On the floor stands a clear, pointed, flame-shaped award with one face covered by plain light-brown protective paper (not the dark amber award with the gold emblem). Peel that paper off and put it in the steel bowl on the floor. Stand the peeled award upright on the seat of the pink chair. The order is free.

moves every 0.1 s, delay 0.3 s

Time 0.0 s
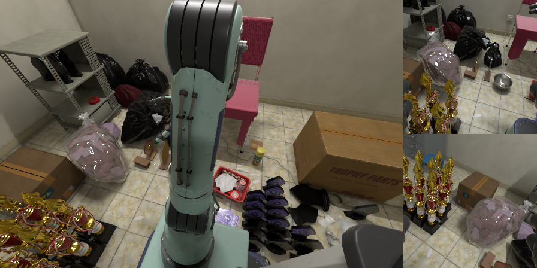C548 R456615371412547491480482596152t500408677i515590678m485590678e502522313 L371603255502552585599487505152t500592677i515409678m485409678e438525158

hold
R500503500 L500503500
R500509500e500509500 L500509500e500509500
R500518500e500518500 L500518500e500518500
R500524500e500523501 L500525500e499523500
R500526500e501523503 L500526500e498522501
R500525500e501522502 L500524500e499522501
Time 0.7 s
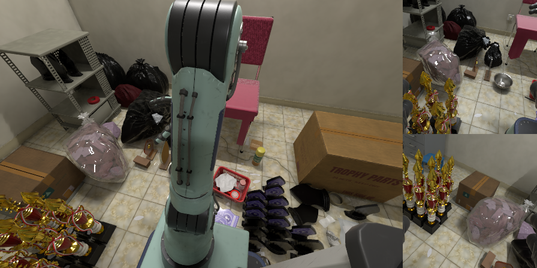C547 R456617374412547491481482596152t500408677i515590678m485590678e501524316 L370605258503552585599487504152t500592677i515409678m485409678e436526161

R500522500e500522500 L500522500e500522500
R500518500e499521497 L500519500e502522499
R500512500e499518495 L500512500e503519498
hold
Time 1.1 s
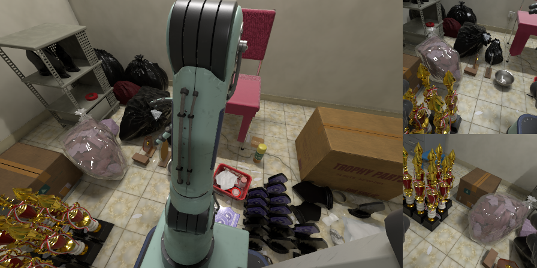C547 R452620372412547491481482596152t500408677i515590678m485590678e498526315 L366608256503552585599487504152t500592677i515409678m485409678e432528160

hold
hold
hold
hold
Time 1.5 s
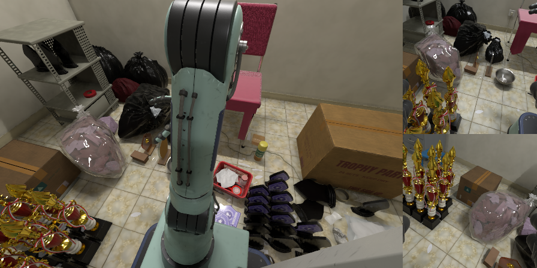C548 R455617375412547490480482596152t500408677i515590678m485590678e502524317 L371605258502552585599488505152t500592677i515409678m485409678e438527162

R498506503502499497500t500501500i500499500m500499500
R495512507505497494500t500505500i500495500m500495500
R491520512508496490500t500508500i500492500m500492500
R490526515511495487500t500510500i500490500m500490500
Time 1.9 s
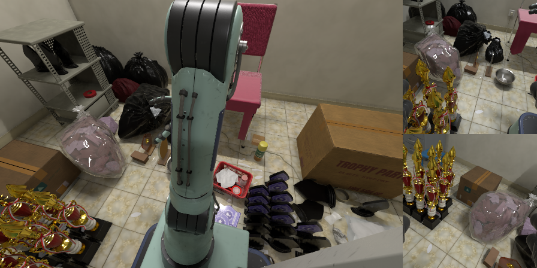C548 R455619373413549491480481596152t500408677i515590678m485590678e501526315 L369606257503552585599487504152t500592677i515409678m485409678e436528160

R488528516512495486500t500510500i500490500m500490500
R488528516513495485500t500509500i500490500m500490500
R488529516513495485500t500507499i500490499m500490499
R488529516513495485500t500506499i500490499m500490499
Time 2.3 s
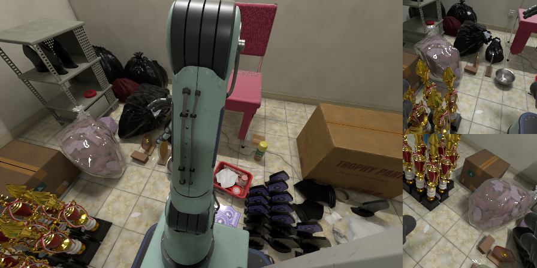C548 R451630379423563493469473591136t500420677i515578679m485578679e501527318 L369606257503552585599487504152t500592677i515409678m485409678e436528160

R488530516512495485500t500506500i500490500m500490500
R488529515513494484500t500507500i500490500m500490500
R489529516513495484500t500508500i500489500m500489500
R488529516513495485500t500508500i500488500m500488500
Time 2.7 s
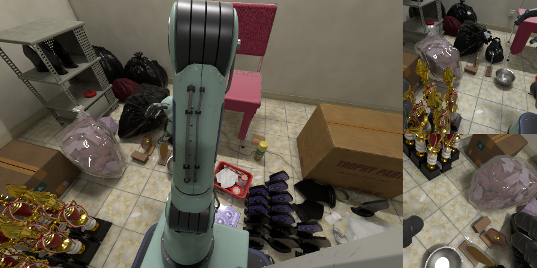C548 R446644386440580500453465581113t500429677i515565678m485565678e500528322 L369606257503552585599488504152t500592677i515409678m485409678e436528160

R488529515513495485500t500508500i500489500m500489500
R488528514512495486500t500508500i500495500m500495500
R490523512511496488500t500509500i500495500m500495500
R492518510509496491500t500509500
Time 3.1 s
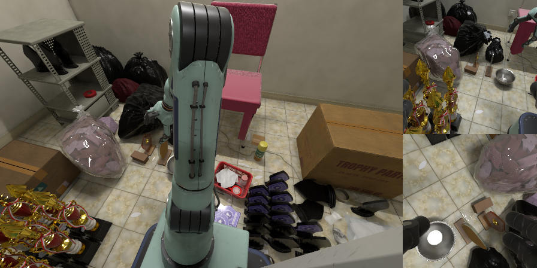C548 R442657393458590510439463570090t500439677i515551678m485551678e499530329 L369606257503552585599488504152t500592677i515409678m485409678e436528160

R494515508507497492500t500499500i500498500m500498500
R494515507506497493500t500508499i500491499m500491499
R493515507506497493500t500502500i500499500m500499500
R494513507506498493500t500505500i500501500m500501500
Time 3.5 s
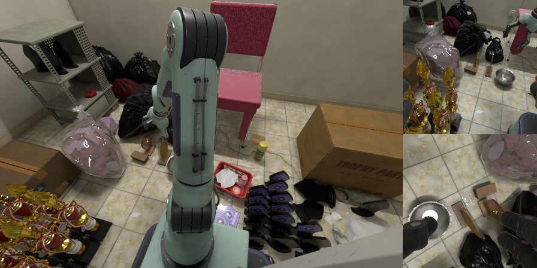C548 R439665398469593518431465563081t500445677i515548678m485548678e497534336 L369606257503552585599488504152t500592677i515409678m485409678e436528160

R494513507506498493500
R495513506506498493500
R495514507506498493500e479505507
R495514507506497493500e476505506
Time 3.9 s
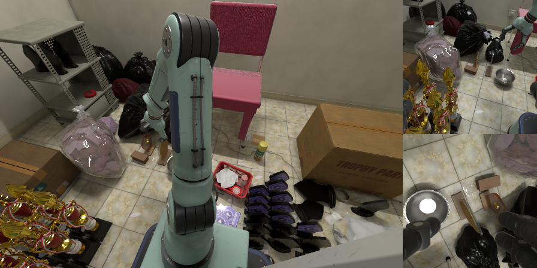C548 R437670400476594524426466558075t500450677i515547678m485547678e493537341 L369606257503552585599488504152t500592677i515409678m485409678e436528160

R494515508507497493500
R494515508507497493500
R494516509507497492500
R493518510507497491500
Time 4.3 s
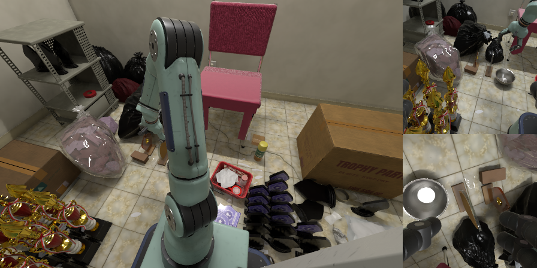C548 R434676406485594532419470550075t500450677i515548678m485548678e484538347 L370605258502552585599488505152t500592677i515409678m485409678e438527162

R492520510508497490500
R492523511509496489500e456518506
R490527514511495487500
R488530515512494486500
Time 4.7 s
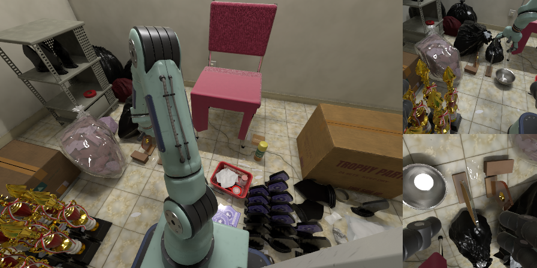C548 R432684407494592540414475545075t500450677i515548678m485548678e470544348 L369606257503552585599488504152t500592677i515409678m485409678e436528160

R487531515513494486500
R488531515513494485500
R488532515513495485500
R490529513512495487500
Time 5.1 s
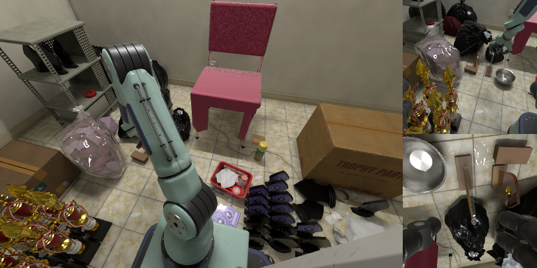C548 R427697415508583555407487533075t500450677i515548678m485548678e450556351 L369606257503552585599488504152t500592677i515409678m485409678e436528160

R493523510509496490500
R496514507506497493500
R499507503
hold
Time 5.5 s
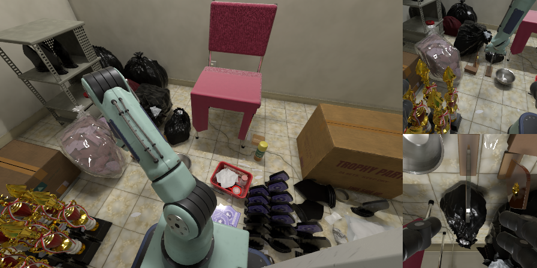C548 R424706420517573566404498526075t500450677i515548678m485548678e431572351 L369607257503552585599488504152t500592677i515409678m485409678e436528160

hold
hold
R501505502t500502500i500498500m500498500
R502512506t500505500i500495500m500495500
R504521511t500508500i500491500m500491500
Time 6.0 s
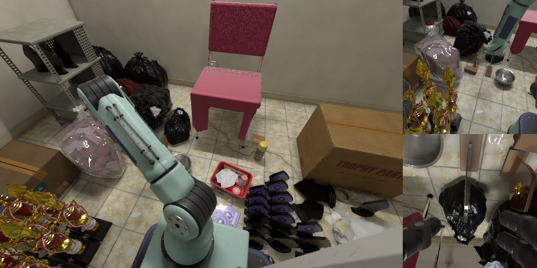C548 R423708421518571568403500525075t500450677i515548678m485548678e429574351 L369607257503552585599487504152t500592677i515409678m485409678e436528160

R504528515t500510500i500489500m500489500
R506535518t500504500i500497500m500497500
R506538520t500513497i500490498m500490498
R507535521501501501500t500502500i500498500m500498500
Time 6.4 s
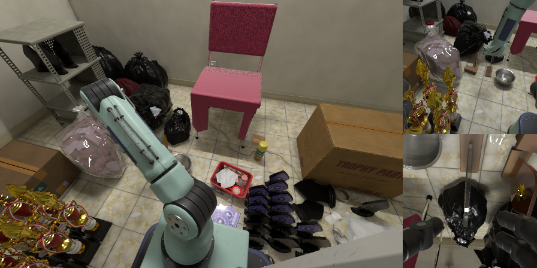C548 R424714424518571568403500525064t500456677i515542678m485542678e427582354 L369606257503552585599487504152t500592677i515409678m485409678e436528160

R506530520t500504500i500497500m500497500
R505522516t500497501i500501501m500501501
R503515513
R502509509
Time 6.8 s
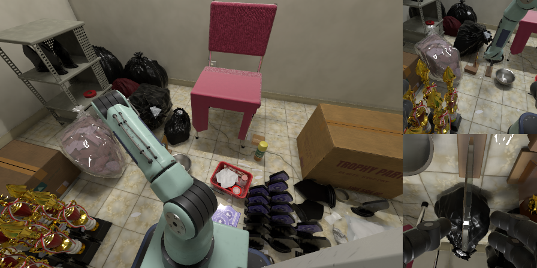C548 R427731433519570569404500526049t500464676i515535677m485535677e426597361 L369606257503552585599487504152t500592677i515409678m485409678e436528160

R502506506
hold
hold
hold
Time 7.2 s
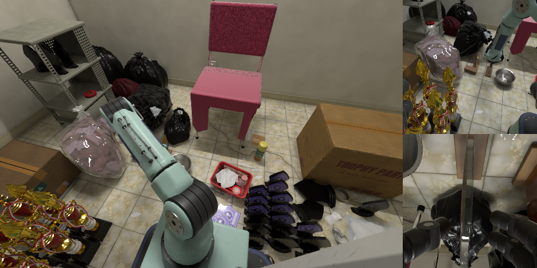C548 R429735437519570569404500526050t500463676i515536678m485536678e427602363 L369607257503552585599487504152t500592677i515409678m485409678e436528160

R500500500t500503500i500497500m500497500
Rt500504500i500495500m500495500
hold
Rt500504500i500495500m500495500
Rt500504500i500495500m500495500
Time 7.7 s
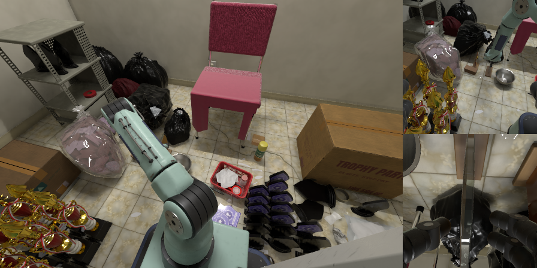C548 R428736438518570569403500526046t500465676i515534678m485534678e427602363 L369607257503552585599487504152t500592677i515409678m485409678e436528160

Rt500504500
Rt500504500i500496500m500496500
Rt500504500i500496500m500496500
Rt500504500i500496500m500496500
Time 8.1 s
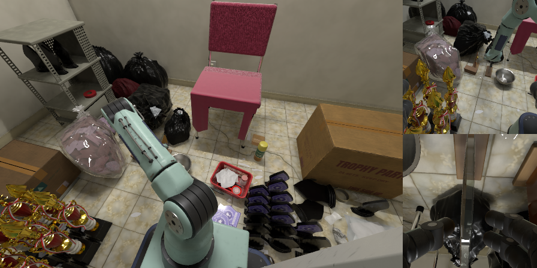C548 R428736438518570569403499526035t500470676i515527678m485527678e427602363 L369607257503552585599487504152t500592677i515409678m485409678e436528160

Rt500504500i500496500m500496500
Rt500504500i500496500m500496500
Rt500504500i500496500m500496500
Rt500504500i500496500m500496500
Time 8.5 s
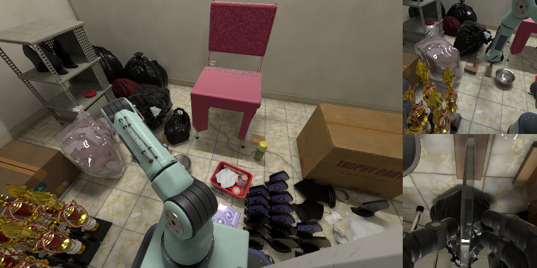C548 R428736438518570569403499526027t500474676i515524678m485524678e427602363 L369607257503552585599487504152t500592677i515409678m485409678e436528160

Rt500504500i500496500m500496500
Rt500504500i500496500m500496500
Rt500499500i500496500m500496500
Ri500496500m500496500
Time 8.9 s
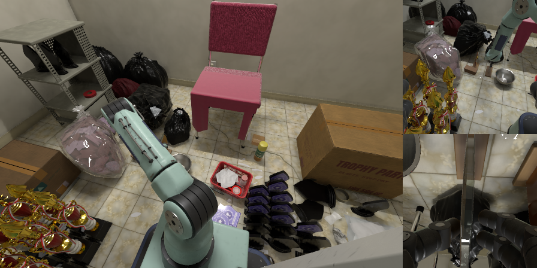C548 R429736438518570569403500526017t500479676i515518678m485518678e427602363 L369607257503552585599487504152t500592677i515409678m485409678e436528160

Ri500496500m500496500
Ri500495500m500496500
Ri500495500m500495500
Rt500499500i500495500m500495500
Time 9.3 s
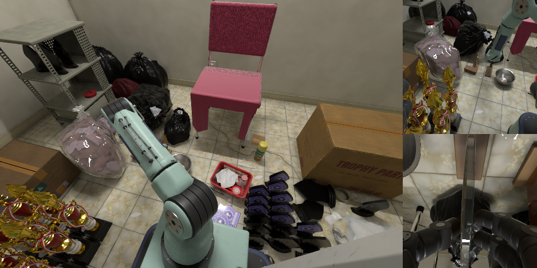C548 R428736438518570569403499526013t500478676i515514678m485514678e427602363 L369607257503552585599487504152t500592677i515409678m485409678e436528160

Ri500495500m500495500
Rt500502500i500499500m500499500
Rt500511497i500493497m500493497
Rt500521492i500486493m500486493
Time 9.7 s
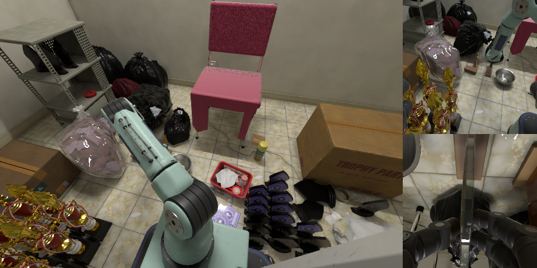C548 R428736438518570569403499526009t500477676i515509678m485509678e427602363 L369607257503552585599487504152t500592677i515409678m485409678e436528160

Rt500526487i500480489m500480489
Ri500480489
Rt500526487i500479489m500479489
Rt500525488m500479490
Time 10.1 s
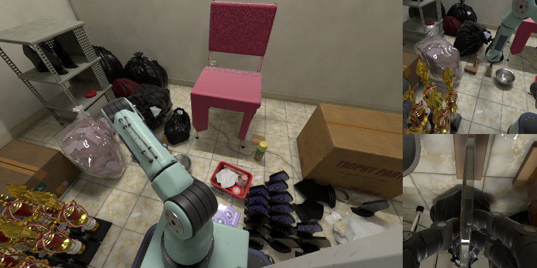C548 R429736438518570569403499526004t500481676i515508677m485508677e427602363 L369607257503552585599487504152t500592677i515409678m485409678e436528160

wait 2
R500493500
R500485500
R500473500
R499464499499500499500
R500454499
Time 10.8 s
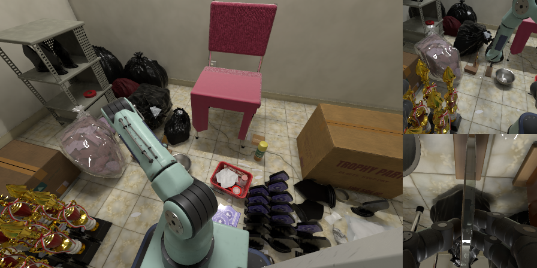C548 R429734438518570569403499526004t500482675i515508677m485508677e428600363 L369607257503552585599487504152t500592677i515409678m485409678e436528160

R500449499e509456486
R500451496499502500500
R498456492498505499500
R498465487497509498500
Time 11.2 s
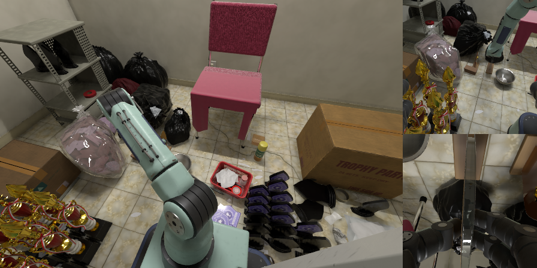C548 R428718437518571568403500526004t500482675i515508677m485508677e431584359 L369607257503552585599487504152t500592677i515409678m485409678e436528160

R498473482495513497500
R498482477494516497500
R497486474493517496500
R497488473493518496500
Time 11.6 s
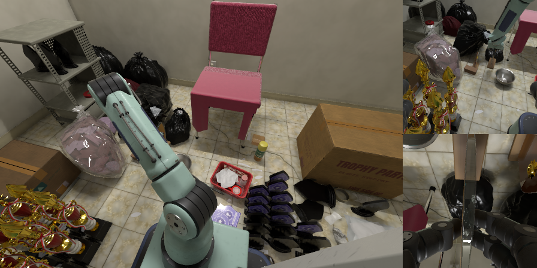C548 R428702433525573564406502534004t500482675i515508677m485508677e434572353 L369606257503552585599487504152t500592677i515409678m485409678e436528160

R497488473493519496500
R497488472493519496500
R498488472493519496500
R498488473493518497500 L503502504502501500500
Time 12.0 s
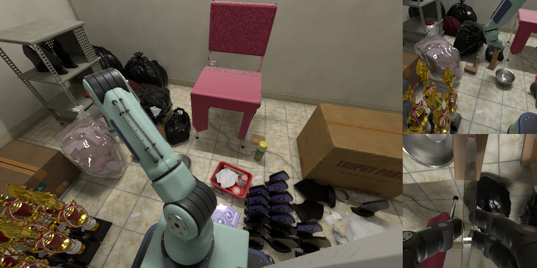C548 R428695421544577547419511558004t500482675i515508677m485508677e434570352 L369606257503552585599487504152t500592677i515409678m485409678e436528160

R498489474492518497500 L507505511503502500500
R497489473492519496500 L513509520506503500500
R497488473493519496500 L518512528509505500500
R498488473493518496500 L522516535511506500500
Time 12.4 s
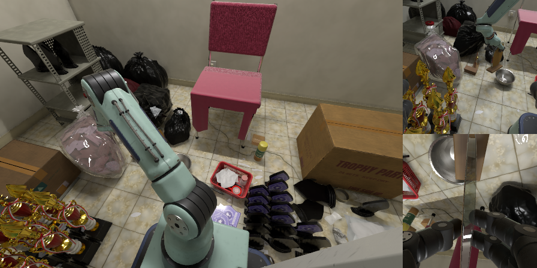C548 R427690409557578526437521575004t500482675i515508677m485508677e433570351 L371607259504550586599487503152t500592677i515409678m485409678e435528161

R499488473493518496500 L525519540513507499500
R499489473492519496500 L527520542514508499500
R499489474492519496500 L527521543514508500500
R500489474492519496500 L525523542514507500500
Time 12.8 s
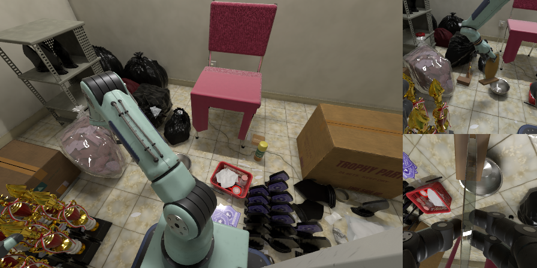C548 R426685397564577503459531586004t500482675i515508677m485508677e431572351 L380613273512537592599487492152t500592677i515409678m485409678e427530169

R500489474493519496500 L523527540513507499500e458524543
R499489474493518497500 L520533536512506499500
R499489474493518497500 L518538533510505500500
R500488474492518496500 L514543528509504500500e453544534
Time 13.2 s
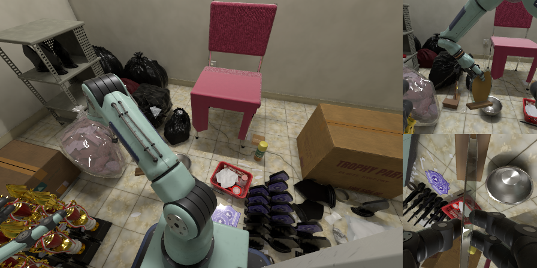C548 R426680385565573479484541590004t500481675i515508677m485508677e431574353 L390622290523519595597489479152t500592677i515409678m485409678e410537185

R500488475492518496500 L512545526508504500500e455550531
R500489475493518497500 L511546525508504499500
R500489475493517497500e511499509 L512546525507504499500
R500490477493515497500e511498508 L511546525507504500500
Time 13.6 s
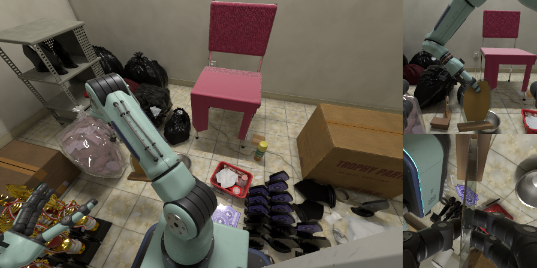C548 R426676375561567459505549587004t500481675i515508677m485508677e433574355 L396637302529508595596492472152t500592677i515409678m485409678e392555200

R501492480494514497500e508498506 L511546525507504500500
R500493485495511498500 L511546526507504500500
R501495490497508499500 L512547526507504500500
R500497495498504499500 L511544524506503500500e488563520
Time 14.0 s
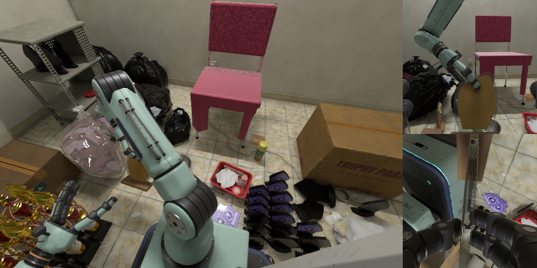C548 R425672365552561440527555579004t500481675i515508677m485507677e437573357 L401656313535498594594495465152t500592677i515409678m485409678e378579213

R500498498 L510538521505503499500e493555516
R500499499499500500500 L506528516504502500500e497542512
L505519511502501500500
R500499500 L502510505501500500500
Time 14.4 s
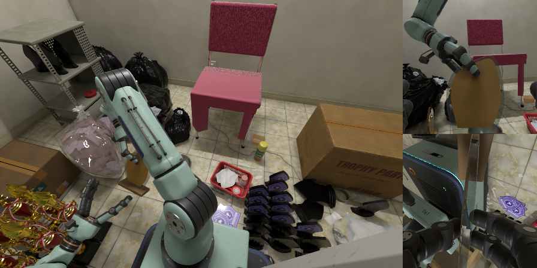C548 R425671361547558434535557574004t500481675i515508677m485507677e438572357 L406674323540488591591499459152t500592677i515409678m485409678e373605222

hold
hold
hold
L500500500
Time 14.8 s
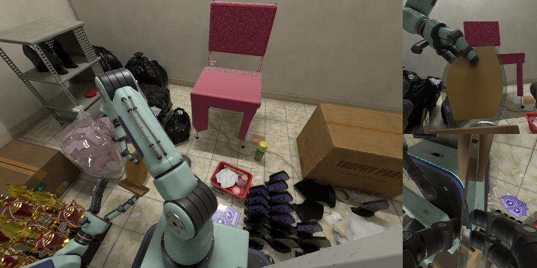C548 R425670361547558433535557574004t500481675i515508677m485507677e438572358 L408681327542485590591500458152t500592677i515409678m485409678e373613225

R500499500499500501500 L501500501
L503501505
L507503511501500500500
L511505519502499500500
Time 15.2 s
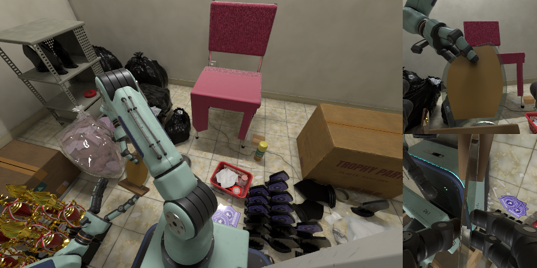C548 R425670361547558433535557574004t500481675i515508677m485507677e438572358 L408681327542485590591500458152t500592677i515409678m485409678e373613225

L515507525502499500500
L518508529502499500500
L517509530502499500500
L515508528502499500500
